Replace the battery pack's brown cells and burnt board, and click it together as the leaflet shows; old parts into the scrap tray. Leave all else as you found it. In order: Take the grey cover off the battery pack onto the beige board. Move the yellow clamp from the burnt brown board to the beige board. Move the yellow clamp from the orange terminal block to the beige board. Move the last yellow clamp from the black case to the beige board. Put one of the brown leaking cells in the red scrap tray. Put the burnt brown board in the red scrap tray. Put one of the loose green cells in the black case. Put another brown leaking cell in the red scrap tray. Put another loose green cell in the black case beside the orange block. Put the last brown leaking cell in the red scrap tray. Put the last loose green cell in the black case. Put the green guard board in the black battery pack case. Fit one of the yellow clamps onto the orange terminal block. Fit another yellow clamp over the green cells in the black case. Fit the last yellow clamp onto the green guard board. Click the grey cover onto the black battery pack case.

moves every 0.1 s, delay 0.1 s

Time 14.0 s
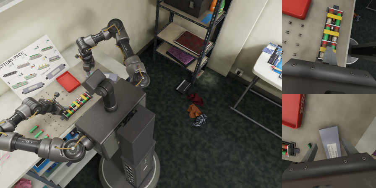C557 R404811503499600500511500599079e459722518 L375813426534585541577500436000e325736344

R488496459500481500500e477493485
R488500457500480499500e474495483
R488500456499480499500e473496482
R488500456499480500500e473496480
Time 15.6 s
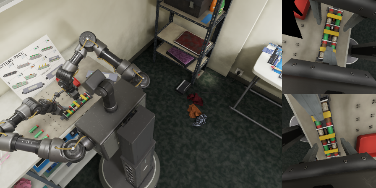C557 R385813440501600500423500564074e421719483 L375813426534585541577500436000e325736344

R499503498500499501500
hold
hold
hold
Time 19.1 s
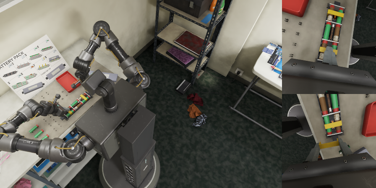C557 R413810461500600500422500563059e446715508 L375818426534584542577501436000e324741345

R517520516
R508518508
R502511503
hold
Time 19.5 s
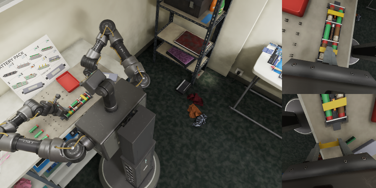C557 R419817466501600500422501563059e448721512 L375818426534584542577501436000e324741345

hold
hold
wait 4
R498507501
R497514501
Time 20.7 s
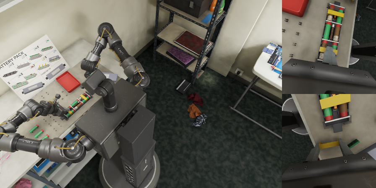C557 R419823466500600501422499563059e446725512 L375818427534584542577501436000e324741345

R499502501
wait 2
R499502501500500500514
R499502501500500500510
hold
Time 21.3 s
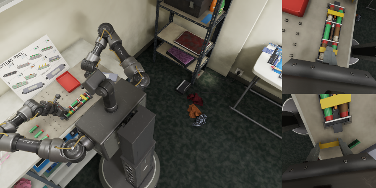C557 R419823466500600501422500563067e446726512 L375818427534584542577501436000e324741345

hold
hold
hold
hold
hold
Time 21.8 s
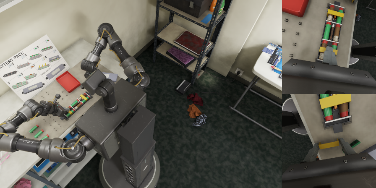C557 R419823466500600501422499563069e446726512 L375818427534584542577501436000e324741345

R499494500
R499487500
R498476500
R496470498500500500505
R487472493e501475489
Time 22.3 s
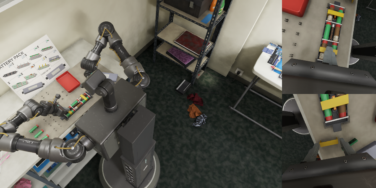C557 R418817466500600501422499563069e448719511 L375818427534584542577501436000e324741345

R478480487e489481483
R466490481e476491477
R459497477e468499474
R459505477e467505473
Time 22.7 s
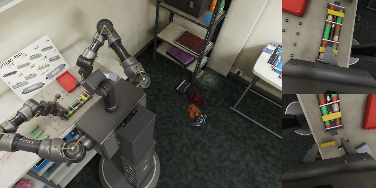C557 R409810460500600501422499563074e440715503 L375818427534584542577501436000e324741345

R464509479499500500500
R475512485
R485511492
R494508498
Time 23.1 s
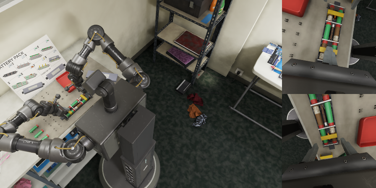C557 R396813453500600500422500563074e431718496 L375818427534584542577501436000e324741345

hold
R499501501
hold
hold
R500505500
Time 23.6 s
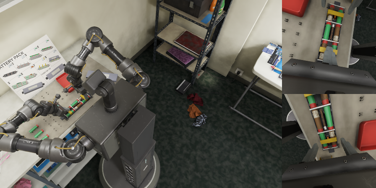C557 R396814453500600500422500563074e431719496 L375818427534584542577501436000e324741345

R501509500500501500500
R501515501
R501517501
R500516501
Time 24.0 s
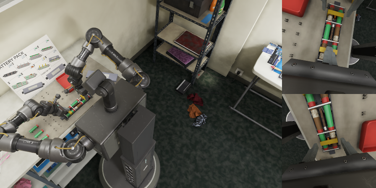C557 R396819453500600500423500564074e429723496 L375818427534584542577501436000e324741345

R499512500
R499508500
hold
hold
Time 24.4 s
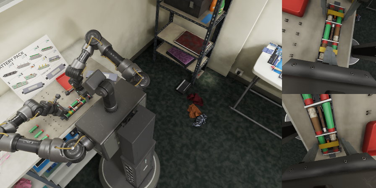C557 R396822452500600500423500564074e428725497 L375818427534584542577501436000e324741345

R499500501500500500476
hold
hold
hold
hold
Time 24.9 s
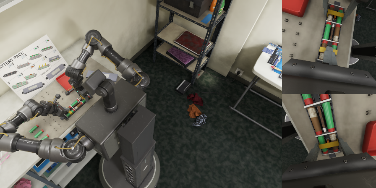C557 R396822452500600500423500564059e428725497 L375818427534584542577501436000e324741345

hold
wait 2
R499497501
R499493501
R500485500
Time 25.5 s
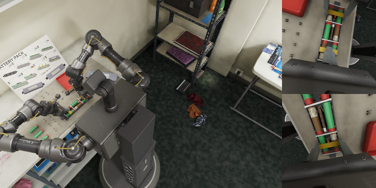C557 R396821453500600500423500564059e429724497 L375818427534584542577501436000e324741345

R501480501
R506475505e513478503
R514475512
R527482520
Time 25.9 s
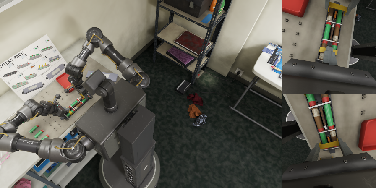C557 R398813454499600500423499564059e434717498 L375818427534584542577501436000e324741345

R537492528 L500507499
R543498533 L500501499
R544500534e543498531 L499494497
R545501533e546499529 L495487492
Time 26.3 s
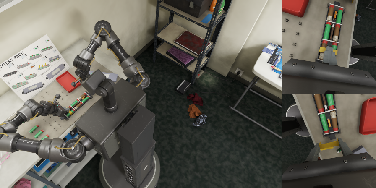C557 R412810464499600500423499564059e449715510 L375818426534585541577500436000e325740344

R544501531e546501526 L490482486
R540508527 L483487477
R533516522 L477495472e500495463
R520520515500500499500 L478501474
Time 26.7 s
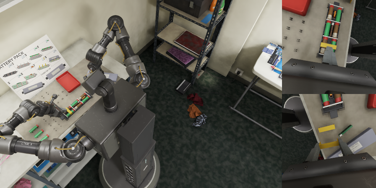C557 R429812476499600500423499564059e466718520 L370812420533585541577500436000e324737334

R509518508 L484502481
R503511503 L492501491
hold
L500500500
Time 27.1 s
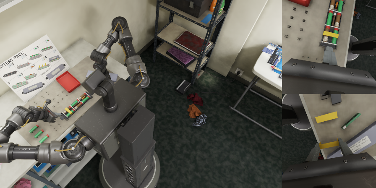C557 R433817479500600500423500564059e467722522 L364813414534585541577500436000e325737327

hold
hold
hold
hold
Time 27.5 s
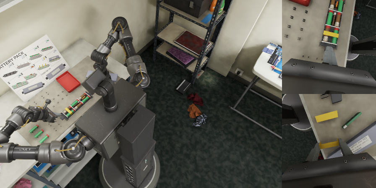C557 R433817479500600500423500564059e467722522 L364813414534585541577500436000e325737327

R500500499
hold
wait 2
R501506500
R501512500
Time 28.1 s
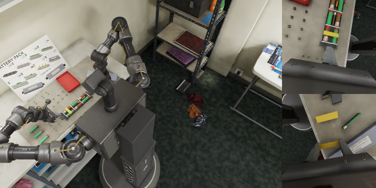C557 R433817479500600500423500564059e467722522 L364813414534585541577500436000e325737327

R501515501
R500513501
R500507500
hold
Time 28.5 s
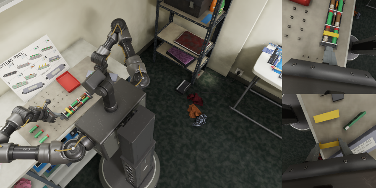C557 R433823479500600500423500564059e465727523 L364813414534585541577500436000e325737327

hold
R500501500
hold
R500501500500500500514
R500501500500500500510
hold
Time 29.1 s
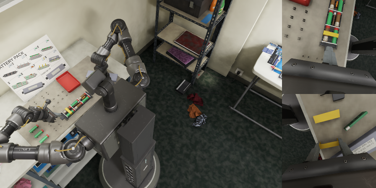C557 R433823479500600500423500564062e465727523 L364813414534585541577500436000e325737327

hold
hold
hold
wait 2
R500493500
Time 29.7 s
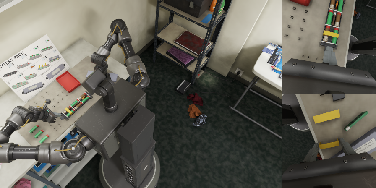C557 R433823479500600500423500564069e465727523 L364813414534585541577500436000e325737327

R500484500
R498472498
R494467493500500500505
R483473484e487474484
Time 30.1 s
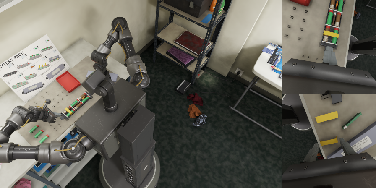C557 R432814478500600500423500564073e467720521 L364813414534585541577500436000e325737327

R472484474e469481479
R463493467e455489473
R459498463e451495471
R458500461e450498466
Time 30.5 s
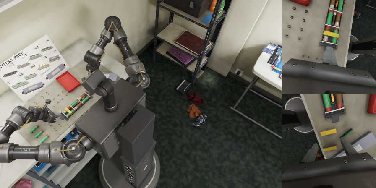C557 R419810466500600500423500564074e452714511 L364813414534585541577500436000e325737327

R458500460e454500466
R458500460e457500463
R458500461e460501461
R457500461
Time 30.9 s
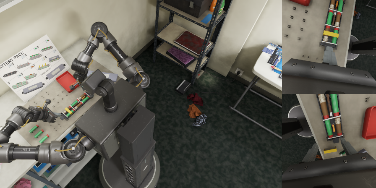C557 R402810451500600500423500564074e434714497 L364813414534585541577500436000e325737327

R458500461
R458500460
R458500461
R460503463e474506456
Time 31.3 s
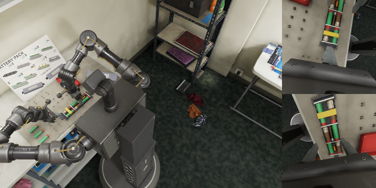C557 R385810436500600500423500564074e421716480 L364813414534585541577500436000e325737327

R464507467e477509459
R474511476e483510469
R485512487
R494509496
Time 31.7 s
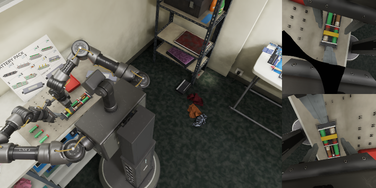C557 R374813426501600500423500564074e413720468 L364813413534585541577500436000e325737327

R498503500
hold
hold
hold
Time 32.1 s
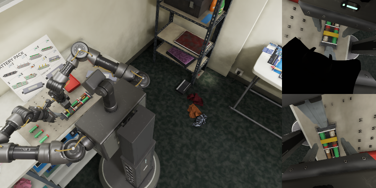C557 R374814426500600500423500564074e413721467 L364813414534585541577500436000e325737327

R500500500
R500501500 L500501500
R501504500 L501507500
R501509500 L501514501
R501513499 L501521501
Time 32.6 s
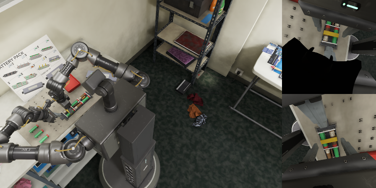C557 R374815426500600500423500564074e413722467 L364815414534585541577500436000e324739328

R500516499 L501523501
R500514500 L501521500
R500512500 L500515500
L500508500
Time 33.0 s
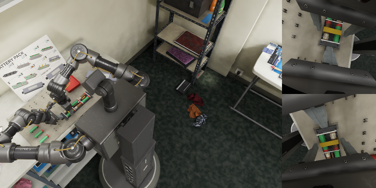C557 R374821425500600500423500564074e411726467 L365822414534585541577500436000e324744329

R500503500
hold
R499501501500499499476
hold
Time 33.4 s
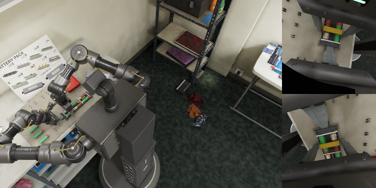C557 R374822425500600500423500564074e411726467 L365822414534584542577501436000e324744329

R499500501500500500500
R500500500
hold
hold
